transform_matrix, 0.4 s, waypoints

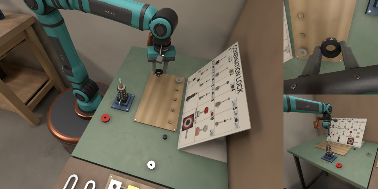R 521 -221 146, 1 1 -100, -100 0 -1, 37. Camera 406 -769 655, 4 63 -78, 100 -6 0
matrix: 0.000 -1.000 0.007 0.521 -1.000 0.000 0.005 -0.221 -0.005 -0.007 -1.000 0.146; gripper: 0.037

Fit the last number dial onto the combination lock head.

matrix: 0.247 -0.969 -0.001 0.377 -0.969 -0.247 0.004 -0.268 -0.004 0.000 -1.000 0.196; gripper: 0.031
